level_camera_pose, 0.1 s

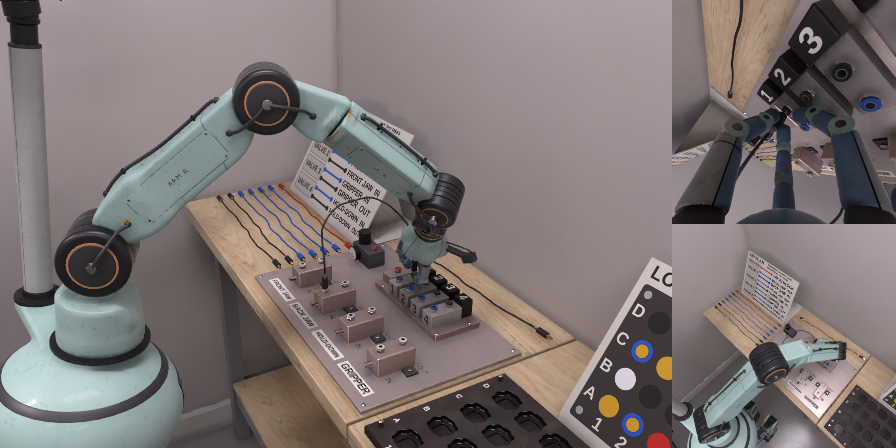R 153 678 1188, -8 83 55, -83 26 -50, 17, tips 0 -15 150, 18 10 146, -13 7 151. Camera 755, -1 44 90, 100 2 0
R538670547492583555417526450017t500500500i500500500m500500500

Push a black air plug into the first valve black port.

R538670547493584553417525449033t500488498i509505500m488507497
